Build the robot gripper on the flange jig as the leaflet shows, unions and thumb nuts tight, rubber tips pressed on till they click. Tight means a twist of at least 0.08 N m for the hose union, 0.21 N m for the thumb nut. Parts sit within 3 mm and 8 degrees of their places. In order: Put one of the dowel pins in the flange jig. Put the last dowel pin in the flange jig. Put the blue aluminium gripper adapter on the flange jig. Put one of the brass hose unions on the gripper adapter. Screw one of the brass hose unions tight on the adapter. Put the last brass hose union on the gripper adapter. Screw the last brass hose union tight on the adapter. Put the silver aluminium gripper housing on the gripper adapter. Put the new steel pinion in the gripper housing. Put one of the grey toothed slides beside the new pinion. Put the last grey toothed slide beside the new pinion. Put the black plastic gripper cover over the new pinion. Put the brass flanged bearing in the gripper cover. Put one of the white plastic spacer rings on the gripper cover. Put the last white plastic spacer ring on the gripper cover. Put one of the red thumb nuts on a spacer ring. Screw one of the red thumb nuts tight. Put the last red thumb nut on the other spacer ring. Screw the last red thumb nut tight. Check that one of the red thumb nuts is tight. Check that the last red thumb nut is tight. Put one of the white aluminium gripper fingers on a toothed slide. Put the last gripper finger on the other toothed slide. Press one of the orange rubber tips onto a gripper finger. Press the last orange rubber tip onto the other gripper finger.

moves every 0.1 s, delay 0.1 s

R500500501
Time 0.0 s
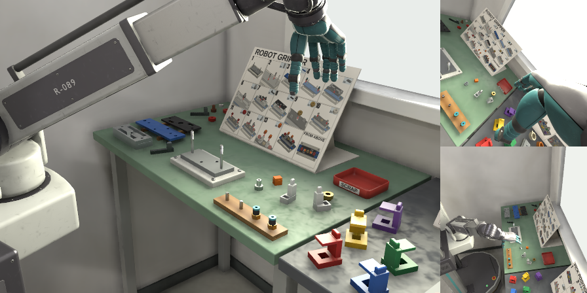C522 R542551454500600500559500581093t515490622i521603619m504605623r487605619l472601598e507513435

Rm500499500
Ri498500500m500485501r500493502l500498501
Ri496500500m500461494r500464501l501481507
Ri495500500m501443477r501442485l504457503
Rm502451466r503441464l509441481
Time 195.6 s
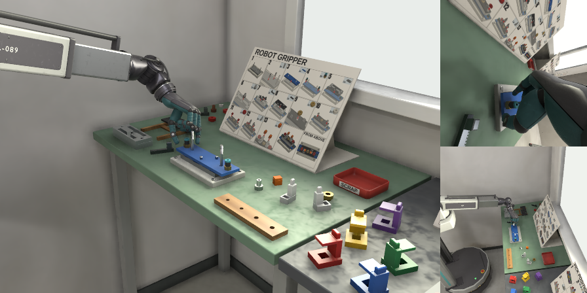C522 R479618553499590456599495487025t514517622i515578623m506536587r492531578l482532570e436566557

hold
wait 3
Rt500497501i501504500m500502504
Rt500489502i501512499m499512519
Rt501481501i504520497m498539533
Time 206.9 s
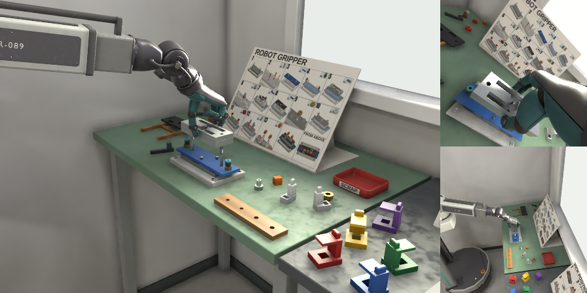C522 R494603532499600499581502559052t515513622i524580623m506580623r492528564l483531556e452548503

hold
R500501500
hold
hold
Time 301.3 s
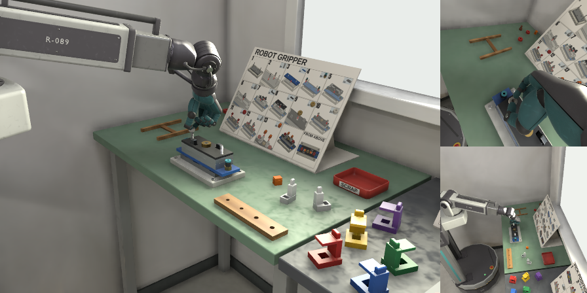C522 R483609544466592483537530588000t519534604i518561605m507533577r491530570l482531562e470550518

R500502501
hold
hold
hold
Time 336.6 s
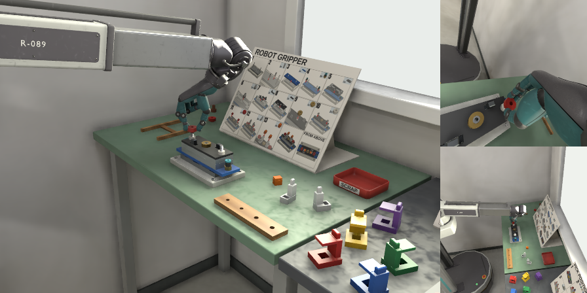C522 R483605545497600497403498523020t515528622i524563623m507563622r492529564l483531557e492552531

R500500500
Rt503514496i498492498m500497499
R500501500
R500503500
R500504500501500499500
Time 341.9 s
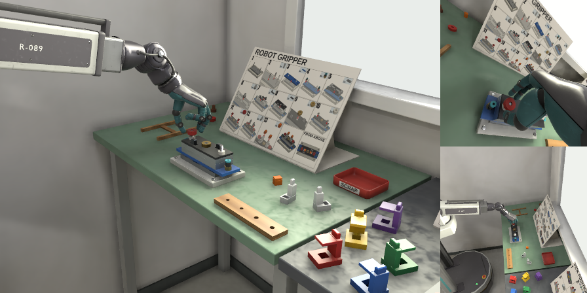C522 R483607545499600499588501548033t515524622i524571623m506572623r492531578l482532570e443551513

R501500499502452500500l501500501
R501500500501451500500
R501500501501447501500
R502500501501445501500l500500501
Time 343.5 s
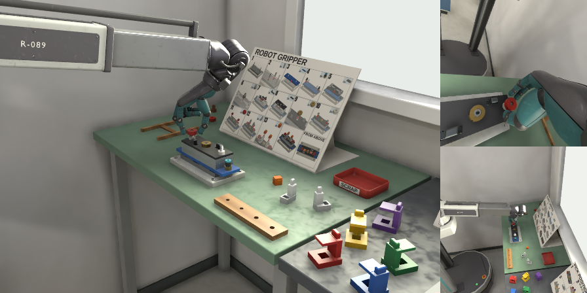C522 R483608545500600500400500509033t515524622i524571623m506572623r492531578l482532570e491553532

hold
Rt500502500i500497500m500498500
Rt500505500i500494500m500494500
Rt500505500i500494500
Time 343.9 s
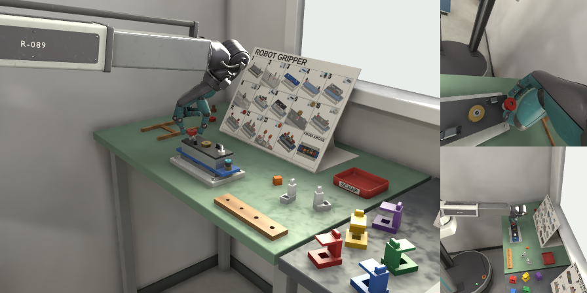C522 R483608545500600500400500509028t515526622i524568623m506569623r492531578l482532570e491554532

R501500500500502500500t500505500i500495500m500495500
R501500500500508500500t500503499i500498499m500499499
R501501500500517500500t501509497i499495499m500497498r500499497l501500498
R500501500500534500500t502514495i499493498m500494497r500499496l502499496
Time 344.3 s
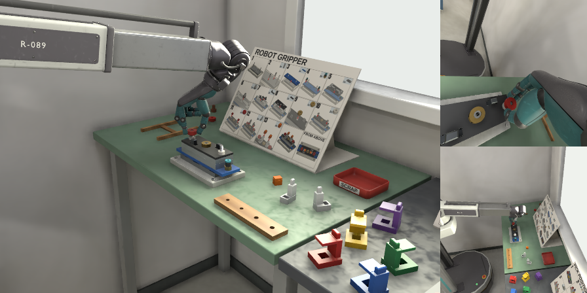C522 R483608545500600500402500522021t514529622i524565623m506565622r492531578l482532570e491554529

R500500500500549500500i499493498r500499496
R500500500501557500500t503515495i499491498m500494498r500499496l502499496
R500500501501557500500t504517494i498490497m500493497r500499496l501499496
R500500500501558500500t504518493m500492497r500499496l501499496
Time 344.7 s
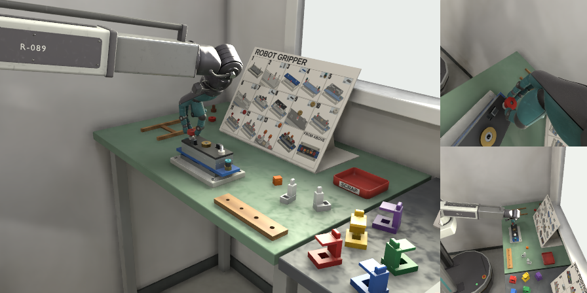C522 R483608545500600499445500584019t514530621i524564623m506564622r492530573l483531564e481553512

R500500500501558500500m500493498r500499496l501499496
R500500500500558499500r500499496l501500497
R500500501500557499500t504519493i498489497m499493497r500499496
R500500501500553499500r500499496l500501498
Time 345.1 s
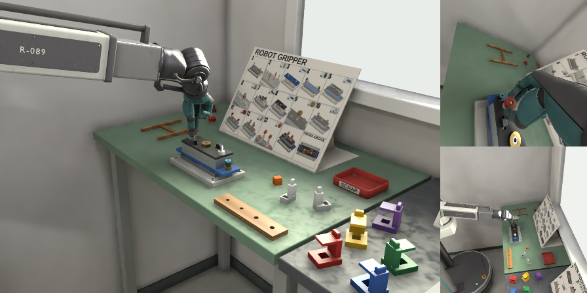C522 R483608545499600499527501596019t515530621i524564622m506563622r492528569l484530560e460553505

R500500500500550499500r500500496
R500500501500548499500m500494498l500501498
R500499501500546498500
R500499501500546499500t503518494r500500497
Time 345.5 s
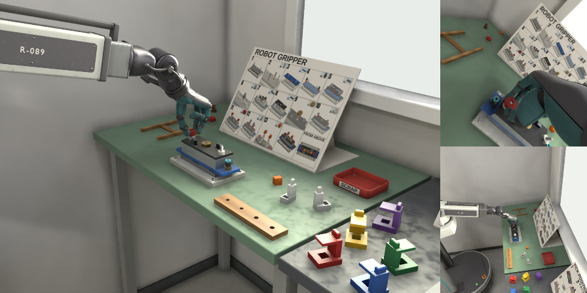C522 R483608545499600501588501548019t515530621i523565623m506563622r492528566l483531557e444552511

R501500501500550499500
R501500501499554499500
R501500501499556499500
R502500501499557500500t502517494r500501498
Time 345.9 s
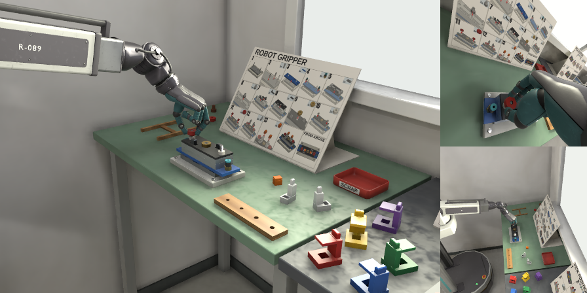C522 R483608545499600502598501481019t515530621i523565623m506563622r492528565l483531557e439552527

R502500500499557500500t502516494i499490498m500495498
R502500500498557500500
R501500500498558501500t503517494
R501500501499558501500i499492498m500496499
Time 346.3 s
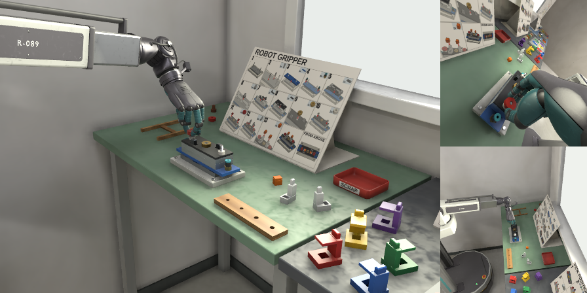C522 R483608545501600502551501414019t514529621i524564623m506563622r492529564l483531556e450553547

R501500500499557501500
R502500500499554501500t504516495
R502500500499535502500t504515495
Rm500496498
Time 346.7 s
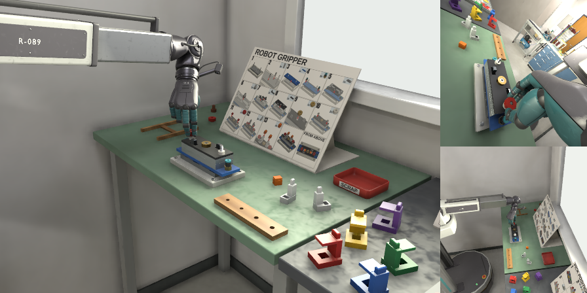C522 R483608545501600501483501402019t513529621i524564623m506563622r492529564l483531556e467554555

Rt505514495i498492498
hold
Rt504511497i499494499m500497499
R501497499t501504499i500498500m500499500r500500499
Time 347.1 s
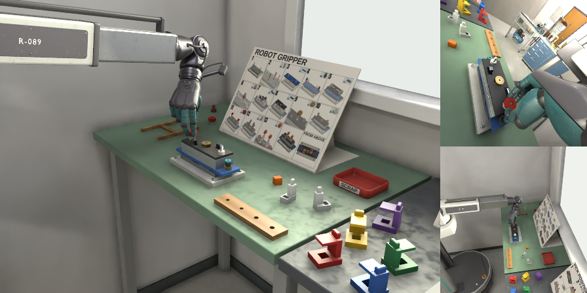C522 R483608545500600501481501402020t514529621i523564623m506563622r492529564l483531556e468554555

R501495499t499500500i501500500m500501500r500500499
R501496499500497500500t499500500r499500500
R501498500500490500500t500500499i500501500m500501500r499500500
R501500500500471500500i500502500m500501500r500500499
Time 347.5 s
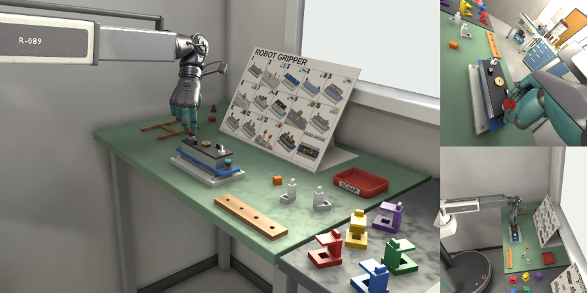C522 R484607545500600501493501400023t513527621i524565623m506565622r492529564l483531556e466552555

R500500500500453499500t501498500i500504500m500503500r500500499
R500499500500444499500t500497500m500504500
R500499501500441499500t500497500
R500500501500441499500t500499500i500501500r500500501l500500502
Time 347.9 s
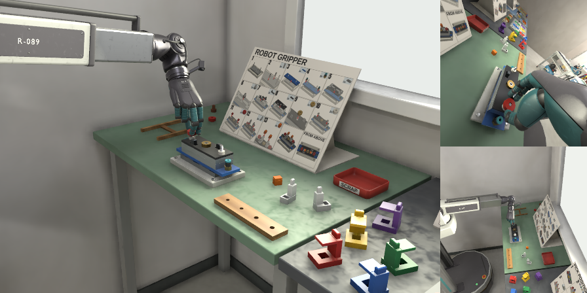C522 R484607545499600501559501419029t513525621i524568623m506569622r492529564l483531556e449552546

R500500500500441499500t501500500i500502500m500501500r500501505
R500500499500441499500t501500501m500501501r499501506l500500508
R500500500501442499500m501502501l500501510
R500500500501444499500i499501500r499501508l499501506
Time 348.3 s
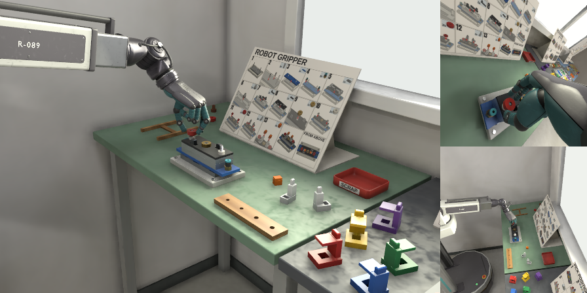C522 R483607545499600500600501494031t514524622i524570623m506570623r492530571l483531563e439551525

R501500500501448499500t501500500r500501506
R501500500502450500500r500501503l500501502
R501499500502453500500r500501502l500501505
R501499500501453500500
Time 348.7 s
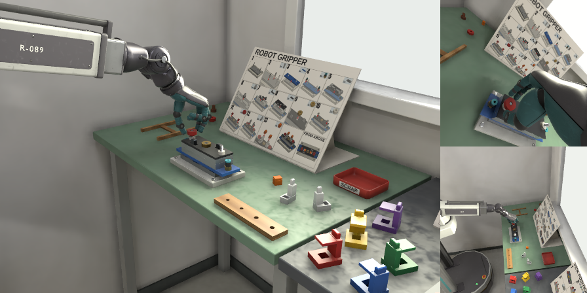C522 R483607545500600499572501569032t515524622i523571623m507571623r491531577l482532569e445551510

R501500500501450500500l500500502
R501500500502447501500l500500501
R502500500502444501500
R502500501501443501500
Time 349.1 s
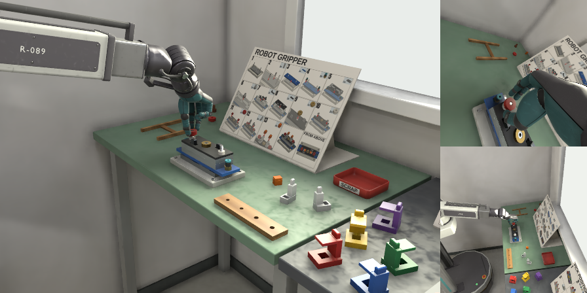C522 R483607545500600499512501599032t515524622i523571623m507571623r491531578l482532570e462552505

R502500501501442501500
R501499501500441501500
R501500500500441501500
R501502500499441501500
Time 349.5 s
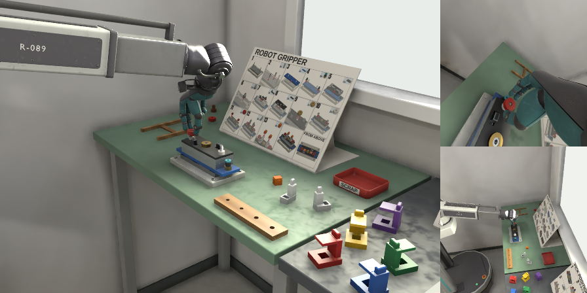C522 R483607545502600500433501574032t515524622i523571623m507571623r491531578l482532570e483552514

R501503501499441501500
R501503501499446502500
R500501501499466502500
R500500501499487501500
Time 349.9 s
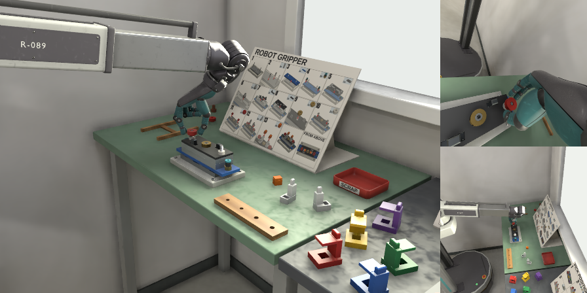C522 R483608545500600501401500511032t515524622i523571623m507571623r491531578l482532570e491554531

hold
hold
R501501501t500502500i500499500m500498500
Rt500505500i500495500m500495500
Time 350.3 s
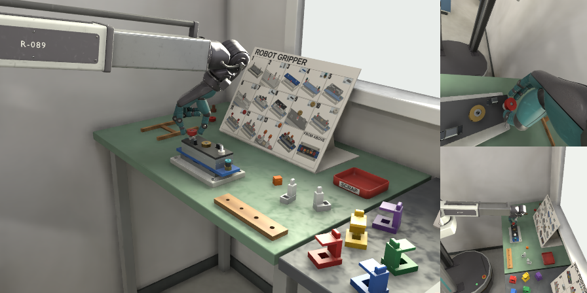C522 R483608545500600500400500509030t515525622i523570623m507570623r491531578l482532570e491554532

Rm500495500
R500500501500502500500t500504500i500495500m500495500
R500500501500508500500t500502499i500499500m500499499
R500500500500517500500t501510497i500496499m499496498r500499497l501500498
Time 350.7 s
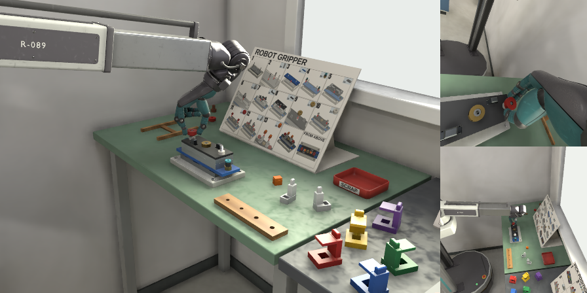C522 R483608545500600500401500514023t515528622i523566623m507565623r491531578l482532570e491554531

R500501500500534500500t501512496i499496499m499495498r500499496l501499496
R500501500500549500500t502510497m500496499r500499496l502499496
R500500500501557500500t503512496i499495499m500496499r500499496l502499496
R500500500501557500500t503514495i499494498m500495498r500499496l501500496
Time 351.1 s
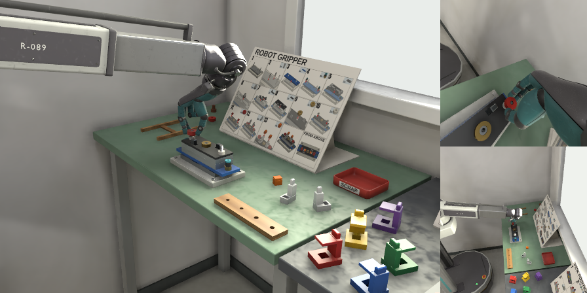C522 R483608545500600499429501570020t514529621i523565623m506564622r492530574l483531565e485554516

R499500500501558500500t503517494i499492498m500494497r500499496l501499496
R499500500500558500500t503518494m500493497r500499496l501499496
R499500500500558500500t504522492i499490498m500492497r500499496l501500496
R500500500500557499500t505523491i499489497m500491496r500499496
